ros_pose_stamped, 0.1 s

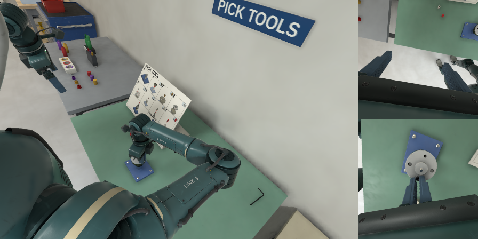R 398 -84 103, 0 0 -100, 100 1 0, 8. L 404 254 380, 30 2 -95, -54 -82 -19, 110. Base. Camera 29 -320 747, 71 20 -68, 37 -92 11
right_pose: {position: {x: 0.3979, y: -0.0836, z: 0.1027}, orientation: {x: -0.703, y: -0.711, z: 0.001, w: 0.000}}
right_gripper: {position: 0.0077}
left_pose: {position: {x: 0.4038, y: 0.2542, z: 0.3797}, orientation: {x: -0.944, y: 0.293, z: -0.140, w: 0.056}}
left_gripper: {position: 0.1100}
base: {forward: 0.0000, left: 0.0000, turn_left: 0.000}

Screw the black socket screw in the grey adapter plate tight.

right_pose: {position: {x: 0.3952, y: -0.0828, z: 0.1026}, orientation: {x: -0.839, y: -0.544, z: 0.000, w: 0.001}}
right_gripper: {position: 0.0001}
left_pose: {position: {x: 0.4038, y: 0.2543, z: 0.3794}, orientation: {x: -0.944, y: 0.293, z: -0.140, w: 0.056}}
base: {forward: 0.0000, left: 0.0002, turn_left: 0.000}
